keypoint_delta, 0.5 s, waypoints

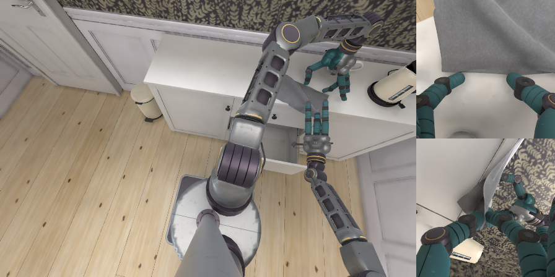R 625 850 467, 26 -1 96, -52 -85 14, 0, tips 0 -16 232, 37 139 226, 0 10 236, -37 125 232. L 665 835 685, -6 99 -10, -86 0 51, 86, tips 0 58 232, 37 -161 210, 0 -56 235, -37 -164 206. Camera 1733, 0 93 37, 100 0 0

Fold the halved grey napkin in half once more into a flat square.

R501500499500498500500498500t500522490i500503497m500463480r500500500 L495486462481490512491508512t500500500i500496496m500500501r500500500
